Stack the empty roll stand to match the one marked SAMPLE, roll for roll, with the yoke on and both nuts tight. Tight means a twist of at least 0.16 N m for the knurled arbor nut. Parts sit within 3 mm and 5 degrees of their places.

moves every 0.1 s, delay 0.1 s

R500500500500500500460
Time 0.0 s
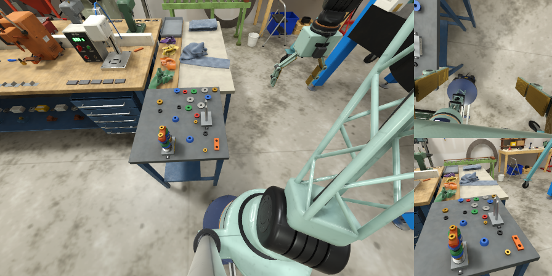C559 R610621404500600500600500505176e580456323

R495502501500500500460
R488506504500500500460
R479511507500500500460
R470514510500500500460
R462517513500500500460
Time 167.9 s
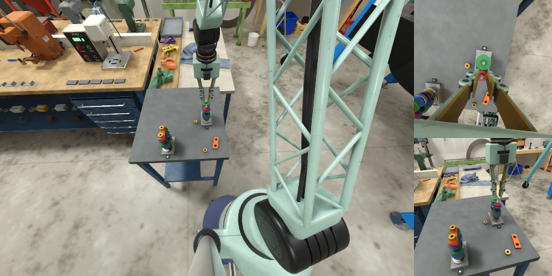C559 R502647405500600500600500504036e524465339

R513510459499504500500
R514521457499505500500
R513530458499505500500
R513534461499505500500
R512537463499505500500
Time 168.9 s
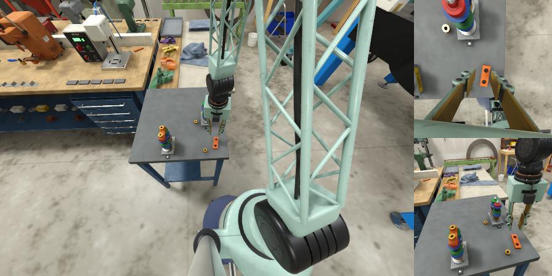C559 R514675366500600501599500486044e520474349

R503517491
R502511496
R501506498
hold
hold
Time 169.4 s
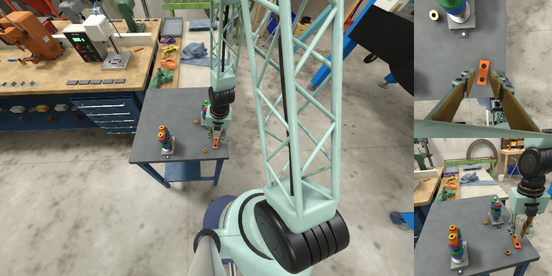C559 R516684361500600500599500485044e517481357

hold
R500508500
R501516499
R500520500
R500517499
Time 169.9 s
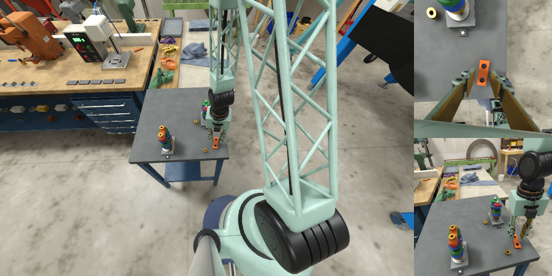C559 R516689361500600500599500485044e515487363

R500512499
R501508500
R501505500
hold
hold
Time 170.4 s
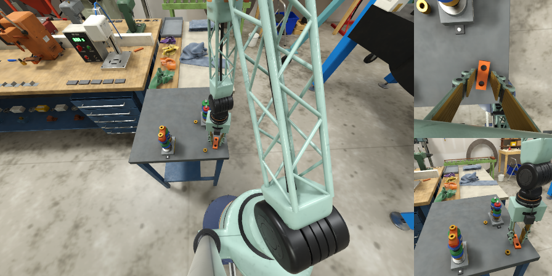C559 R516694361500600500599500485044e514491367

R500499500500500500476
hold
hold
hold
hold
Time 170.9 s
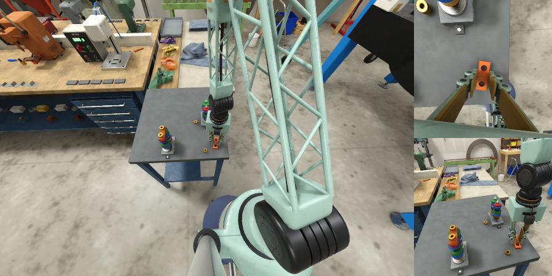C559 R516694361500600500599500485030e514491367

hold
hold
hold
R499493501
R499484503
R498474507
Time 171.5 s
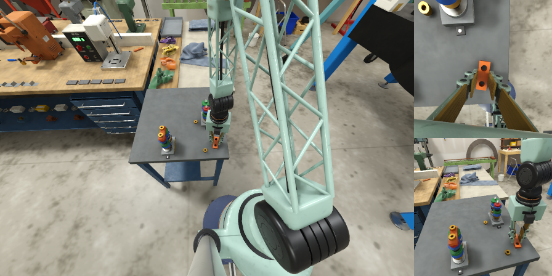C559 R516692361500600500599500485030e515490365

R496467512500499500500
R494461516500497500500
R493457520500496500500
R493455523500496500500
R493455523500496500500
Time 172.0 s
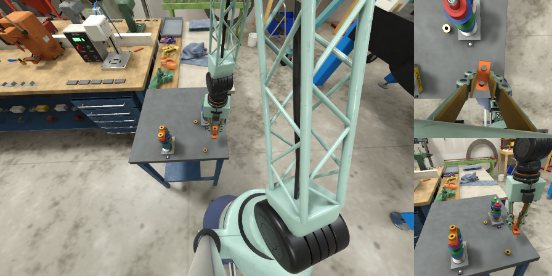C559 R513671369500600500599500490030e520473349

R493456524500496500500
R492457527501496500500
R490461531501496500500
R488467535500496500500
R487478539500496500500
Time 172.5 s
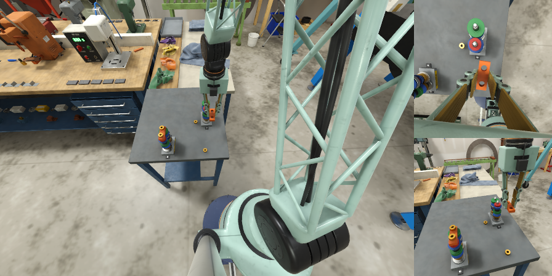C559 R508646387501600499600499499030e526460331

R487489542501496501500
R487500540502497501500
R489506535502498501500
R491509527
R494509519502499500500
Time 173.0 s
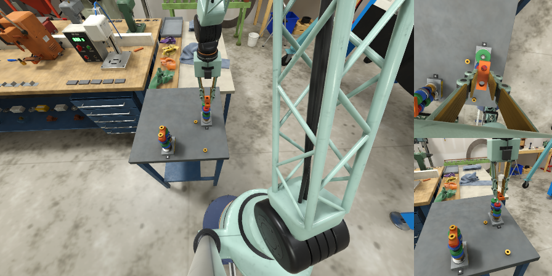C559 R502645405500600498600500504030e524465338

R496509511
R498508506
R500504502
hold
hold
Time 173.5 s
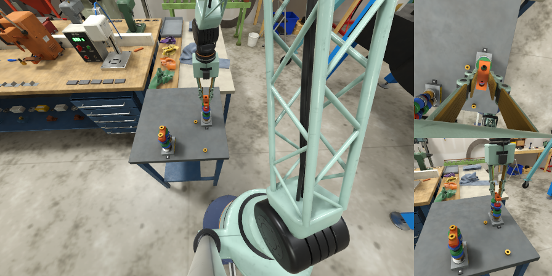C559 R501648410500600500600500505030e522469343

R500503500
R500506500
R500508501
R500508500
R500508500
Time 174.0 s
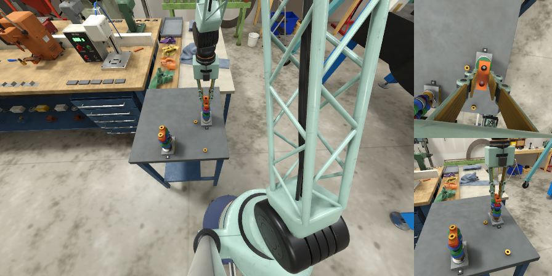C559 R501651410500600500600500505030e522470345

R500508500
R500508500
R500507499
R500504500
R500503500500500500514
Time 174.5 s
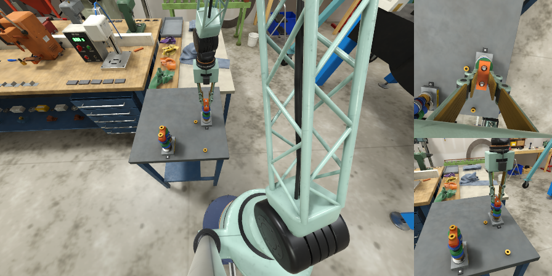C559 R501656410500600500600500504030e521472348

R500501500500500500509
hold
R500501500
hold
hold
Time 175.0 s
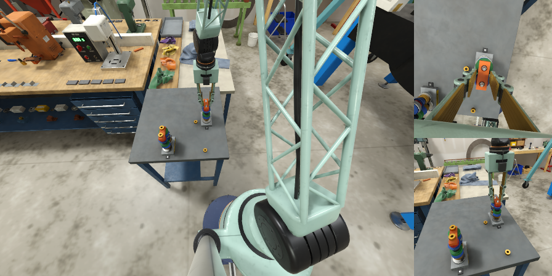C559 R501656410500600500600500505039e521473348

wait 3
R500492500
R499484499500499500500
R493479497500496500500
R486479496500491500500
R483483495500487500500
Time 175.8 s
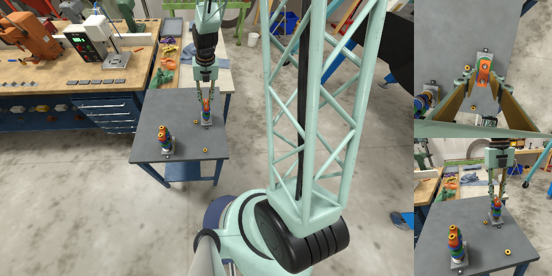C559 R499651409500600500600500507039e521469344

R484488494499484500500
R482493495499482500500
R481498495500482500500
R484507494500483500500
R487514495499482501500
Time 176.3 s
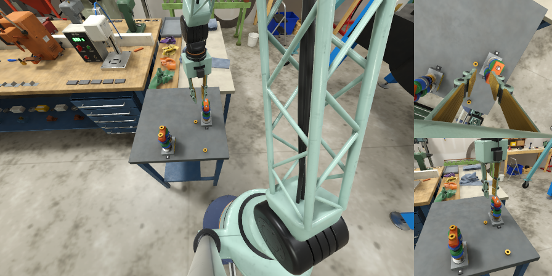C559 R490645406501600501593499537039e517467339

R490518497499482501500
R494519498500483501500
R495520498500483501500
R496520499500483501500
R497520499501483500500
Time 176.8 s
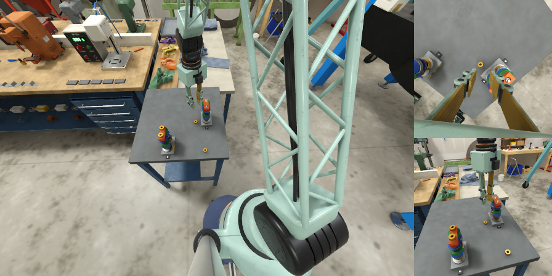C559 R485654404500600500575500566039e511472344

R497520498501482500500
R497520498500482501500
R498521499500483501500
R499521500500483500500
R498520499501483500500
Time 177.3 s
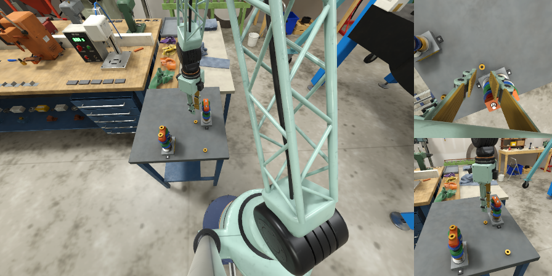C559 R483667404500600500545500589039e506480352

R498520499501483500500
R499520499500483500504
R499522500500486501500
R500523500501490501500
R500518499501495500497
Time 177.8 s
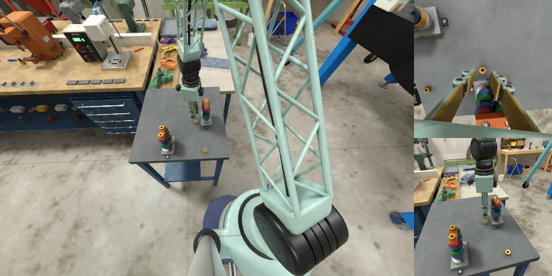C559 R482678403500600500517500598043e504486358

R499511500
R500505500
hold
hold
hold
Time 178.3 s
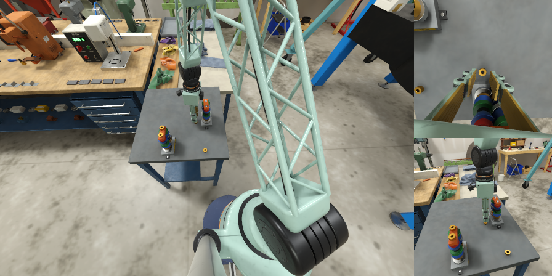C559 R482684403500600500513500599040e502490361

hold
hold
R500508500
R499516500
R499520500
R500517500
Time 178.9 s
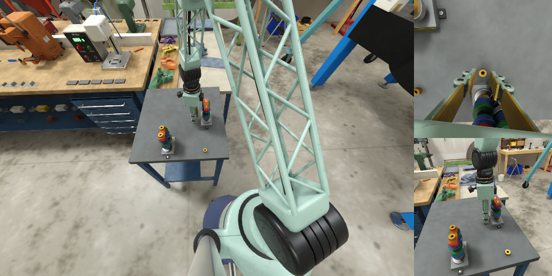C559 R482688403500600500513500599040e500495364

R501513500
R500509500
R500505500
hold
hold
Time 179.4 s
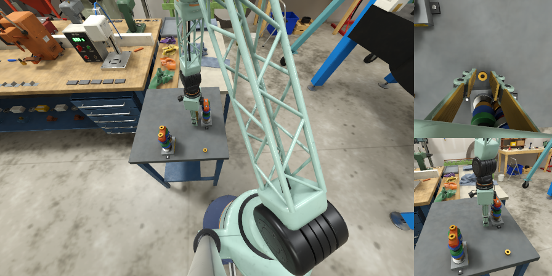C559 R482694403500600500513500599040e499498367

R500500499500500500460
hold
R500500500
hold
hold
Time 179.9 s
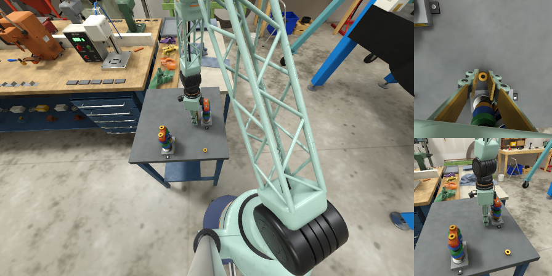C559 R482694403500600500513500599025e499498367

hold
hold
hold
R500492500
R500483500500498500500
R500477499500493500500
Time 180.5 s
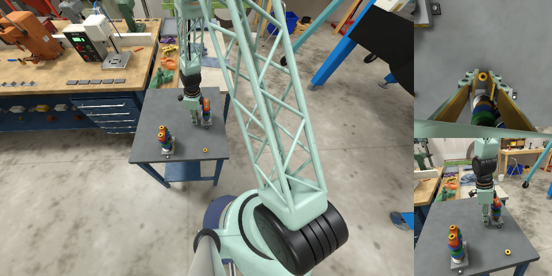C559 R482691403500600500513500599025e499497366

R500476500500489500500
R500478500499485500500
R500480501499483500500
R500482501499483500500
R499482500500483500500
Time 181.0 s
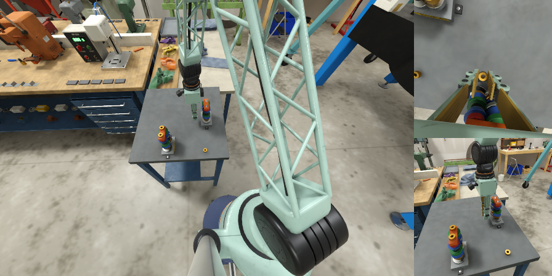C559 R482678403500600500483500599025e503487358

R499482500500483500500
R500483500500483499500
R500483501500482499500
R500483500499482500500
R500482500499483500500
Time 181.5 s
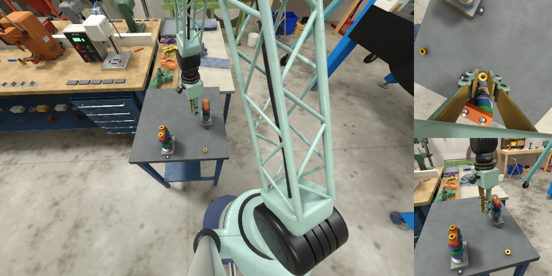C559 R482670403500600501454499589025e505481353

R501481500500483500500
R501482499500483500500
R501483500500483500500
R501482500499483500500
R502482500499483499500
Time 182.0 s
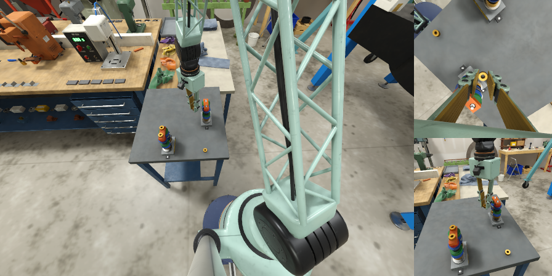C559 R482659403499600501427499568025e508475347

R503482500500483499500
R503483500500483500500
R505483500500483500500
R507483500499483500500
R509485500499483500500
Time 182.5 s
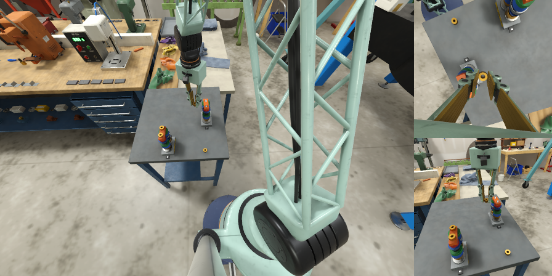C559 R485648403500600501407499537025e513468340

R511487501500482500500
R514490501500482500500
R517495501500483499500
R519500501500483499500
R519502501500484499500
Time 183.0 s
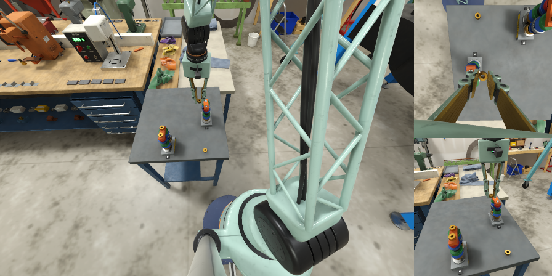C559 R493644403499600500400499503025e519465337

R519505501500487499500
R518508501500491499500
R513509500
R507507500
R502504500
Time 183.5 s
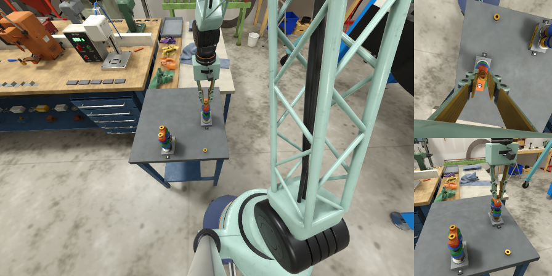C559 R501648404499600500401499489025e523466340

hold
hold
hold
R500503500
R499505499
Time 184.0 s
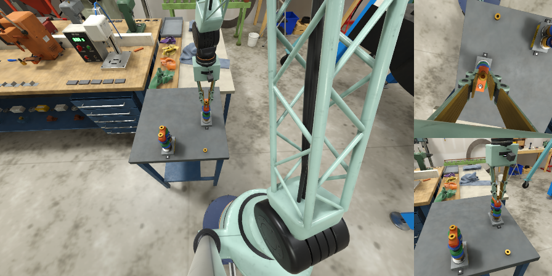C559 R501649404500600500401500489025e522466340

R499506499
R500504500
R500504501
R500504500500502501500
R500503500500517501500
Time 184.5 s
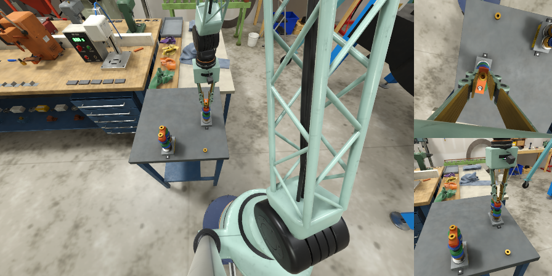C559 R501651404500600500401500489025e522468342

R500503500500533500500
R499503500500539500500
R499503500500540500500
R500503500500540500500
R500503500500540500500
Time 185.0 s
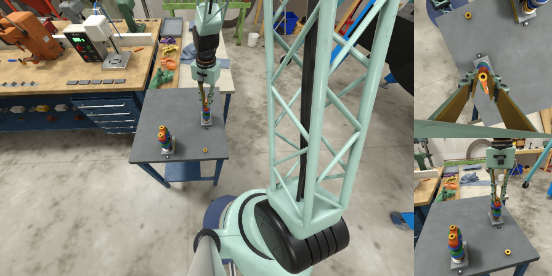C559 R501651404500600501418500557025e522468342

R500503500500540501500
R500503500500540501500
R500503500500540500500
R500502500500540500500
R500502500500540500500
